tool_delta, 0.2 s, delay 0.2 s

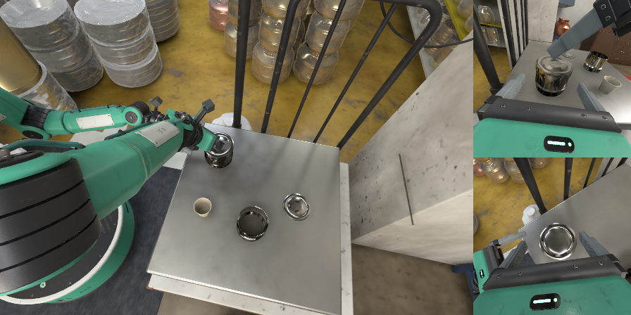R -51 627 436, 37 77 52, 82 0 -58, 110. L -115 691 470, 93 23 -28, -28 0 -96, 110. Camera 928, 3 87 49, 100 -4 0

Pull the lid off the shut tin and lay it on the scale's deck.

R500500500 L500499499
